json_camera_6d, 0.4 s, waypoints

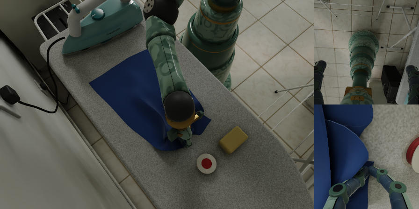R 72 104 645, 15 58 80, 62 58 -53, 0, tips 0 -1 98, 0 6 99. L 465 -283 430, -1 35 94, -77 59 -23, 83, tips 0 50 96, 0 -49 97. Camera 1533, 1 -35 -94
{"right": {"position": [0.072, 0.104, 0.645], "rotation": [0.770, -0.578, 0.272, 0.621, 0.579, -0.528], "gripper": 0.000, "thumb": [0.000, -0.001, 0.098], "index": [0.000, 0.006, 0.099]}, "left": {"position": [0.465, -0.283, 0.430], "rotation": [0.634, 0.726, -0.266, -0.773, 0.592, -0.226], "gripper": 0.083, "thumb": [0.000, 0.050, 0.096], "index": [0.000, -0.049, 0.097]}}

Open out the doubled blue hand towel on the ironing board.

{"right": {"position": [0.072, 0.119, 0.644], "rotation": [0.795, -0.531, 0.292, 0.591, 0.570, -0.571], "gripper": 0.000, "thumb": [0.000, 0.022, 0.081], "index": [0.000, -0.027, 0.073]}, "left": {"position": [0.466, -0.282, 0.430], "rotation": [0.634, 0.726, -0.267, -0.773, 0.592, -0.227], "gripper": 0.083, "thumb": [0.000, 0.050, 0.096], "index": [0.000, -0.049, 0.097]}}
